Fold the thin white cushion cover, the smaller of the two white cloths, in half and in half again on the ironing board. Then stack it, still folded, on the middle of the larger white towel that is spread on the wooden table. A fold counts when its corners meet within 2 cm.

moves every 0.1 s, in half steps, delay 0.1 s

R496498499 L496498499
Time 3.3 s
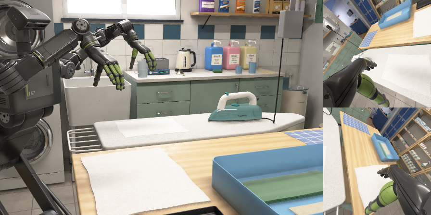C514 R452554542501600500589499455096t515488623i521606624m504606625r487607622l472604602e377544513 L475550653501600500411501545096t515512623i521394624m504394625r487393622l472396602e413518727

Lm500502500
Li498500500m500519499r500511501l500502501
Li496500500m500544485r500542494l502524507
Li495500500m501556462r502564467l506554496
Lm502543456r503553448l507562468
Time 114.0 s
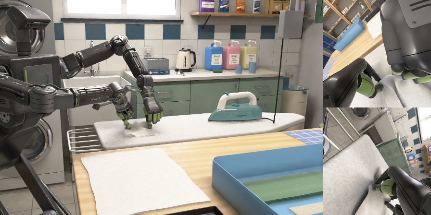C514 R462614608538592509476500597000t514543626i516557627m506545563r490542556l478542551e394567535 L489614609503600500462501592001t514474624i519459622m507455563r490457556l478458551e445525685

hold
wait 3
R496488499 L496488501500500502500
R496478499 L495476503500502502500
R498466500e504478501 L497464507500502502500
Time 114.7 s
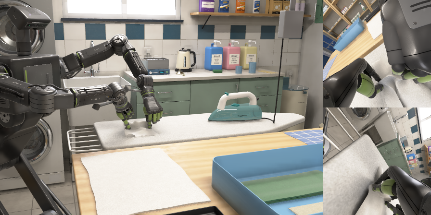C514 R462613608538592509476500597000t514543626i516557627m506545563r490543556l478542551e394566535 L489613610502600500462501592001t514474624i519459622m507455563r490457556l478458551e445525686

R498458502500498500500e502474500 L496456509499502504500t502481495
R497454504e505478505 L494452511
R495456503500498500500e505480505 L493452513499500504500
R495456505e505476505 L493452513499500504500e488488520
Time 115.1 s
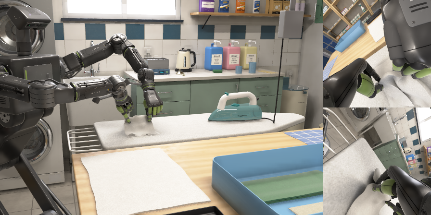C514 R462605608538592510475500597000t515543626i516557627m506545563r490543556l478542551e394562535 L488605612500600500463500593001t514473624i518459622m507455563r490457556l478458551e443523691

R494456509500498500500e505478507 L493456517499502504500e488492522
R493456513500496498500e506478509 L492458521499502504500e487494524
R491460515 L490460522499502506500e486498528
R490460519500498500500 L489462526499502506500e486498530
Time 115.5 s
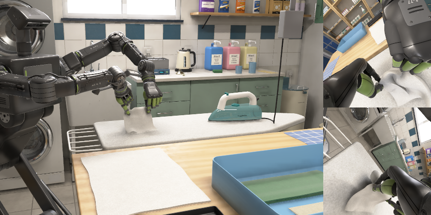C514 R462596610538592510473500596000t515543626i516557627m506545563r490543556l478542551e395557536 L487596616497600499464500593001t514473624i518459622m507455563r490457556l478458551e440521696

R490464522 L488466530
R487468526500498500500 L485470534499502504500
R484476530 L485476536499502506500
R485480534502498500500 L485480538
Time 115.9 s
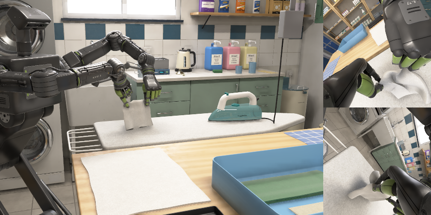C514 R460589615538592511472500596000t515543626i516557627m506545563r490543556l478542551e396552538 L485589622494600498465500594001t514473624i518459622m507455563r490457556l478458551e436520703

R485486538 L484484540499502504500
R485490538500498500500e508482522 L484490540499502504500
R485494534e506474520 L485494538499502504500
R487498526e505482515 L486498530499500504500
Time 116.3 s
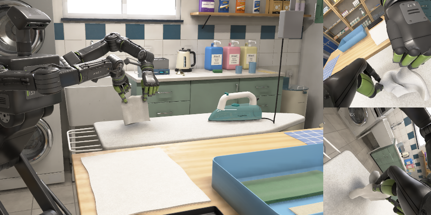C514 R457586623537592511471500596000t515543626i516557627m506545563r490543556l478542551e398549542 L482586631491600497466500594001t514473624i518459622m507455563r490457556l478458551e432523712

R488500518500498500500e504494513 L488500520499500504500
R492498509e502500509 L492498509
R496498501e501502504
Re500498502
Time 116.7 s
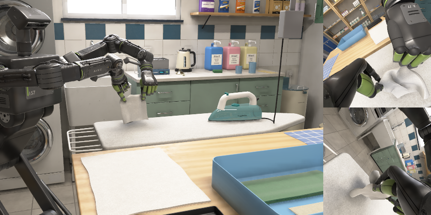C514 R455586628537592511470500595000t515543626i516557627m506545563r490543556l478542551e398547544 L480586636489599496467500594001t514473624i518459622m507455563r490457556l478458551e430525716

hold
hold
hold
L498498500
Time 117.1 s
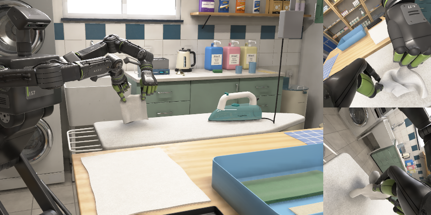C514 R455586628537592512470500595000t515543626i516557627m506545563r490543556l478542551e398546544 L480586636489599496467500594001t514473624i518459622m507455563r490457556l478458551e430525716

hold
hold
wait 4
R495498505514500503500 L495496505504500499500
R494500511527500507500e500536490 L491498515507500497500
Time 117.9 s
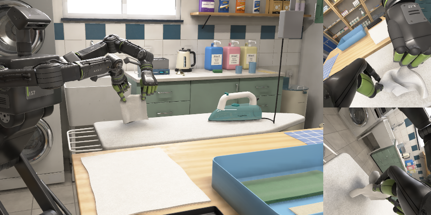C514 R455586628537592512470500595000t515543626i516557627m506545563r490543556l478542551e398547544 L480586636489599496467500594001t514473624i518459622m507455563r490457556l478458551e430525716

R491504515533500510500e498548487 L488498520509502496500
R490504519535500511500e499556494 L487498524509502496500
R491504517535500511500e495558493 L490498520509500496500
R494504509529500508500e491554492 L493498515509500498500
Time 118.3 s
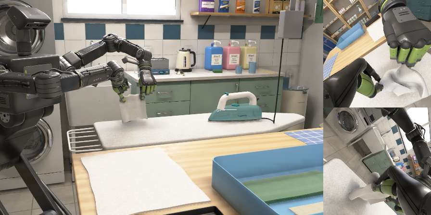C514 R454587632530590532470477593000t515543626i516557627m506545563r490543556l478542551e397556541 L478586640491600502467495594001t514473624i518459622m507455563r490457556l478458551e428524718

R499504496517500505500 L496500497507500497500
R501508484 L501508484502500498500
R505514474500500500500 L505514473498500498500
R508518469 L508518467499500496500
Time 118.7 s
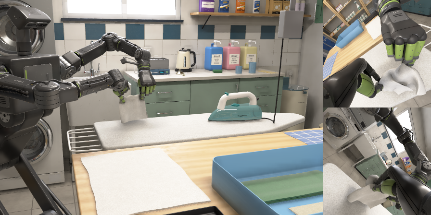C514 R454588632526586544472463588000t515543626i516557627m506545563r490543556l478542551e396564540 L478587641493600506467492594001t514473624i518459622m507455563r490457556l478458551e428522717

R508520467498500498500 L509522465
R508522467 L508522467498500498500
R508522469498500500500 L508522469497500495500
R508522469 L508524469
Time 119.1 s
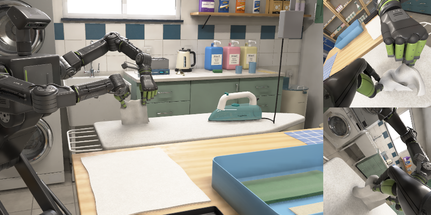C514 R456593626527586544471464589000t515543626i516557627m506545563r490543556l478542551e395567538 L481592633495600505467493594001t514473624i518459622m507455563r490457556l478458551e432522711

R508524471498500500500 L508524469499498496500
R508526469 L508526467
R506526469498500500500 L506526469499500496500
R508526469 L506526469497500495500
